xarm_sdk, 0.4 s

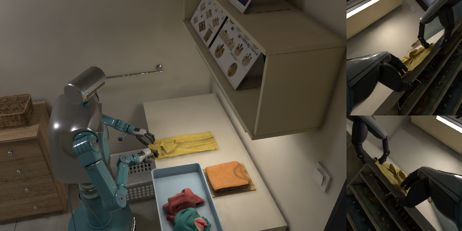R 408 -17 5, 51 24 -82, 75 34 57, 33, tips 15 23 124, 21 71 125, 4 71 125. L 406 130 4, 52 -24 -82, -74 35 -57, 33, tips 15 -23 124, 21 -71 125, 4 -71 125. Base. Camera 317 -1426 1378, 13 79 -60, 98 -18 -3
right.set_servo_cartesian([407.7, -16.7, 4.6, 145.3, -0.4, 114.9])
right.set_gripper_position(296)
right.move_thumb(15.0, 22.7, 124.0)
right.move_index(21.1, 70.9, 125.2)
right.move_middle(4.0, 71.3, 125.4)
left.set_servo_cartesian([406.2, 129.5, 3.9, -145.1, 0.0, -115.2])
left.set_gripper_position(297)
left.move_thumb(15.2, -22.8, 124.4)
left.move_index(20.9, -71.1, 125.3)
left.move_middle(3.8, -71.4, 125.1)
base.move(0.0, 0.0, 0.0)

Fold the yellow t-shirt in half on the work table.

right.set_servo_cartesian([397.8, -16.9, 1.4, 145.3, -0.4, 114.9])
right.set_gripper_position(294)
right.move_thumb(15.1, 22.5, 124.1)
right.move_middle(4.1, 70.3, 125.3)
left.set_servo_cartesian([395.9, 129.5, 1.6, -145.1, 0.0, -115.2])
left.set_gripper_position(295)
left.move_thumb(15.4, -23.2, 124.4)
left.move_index(20.9, -71.2, 125.2)
left.move_middle(3.9, -70.2, 125.0)
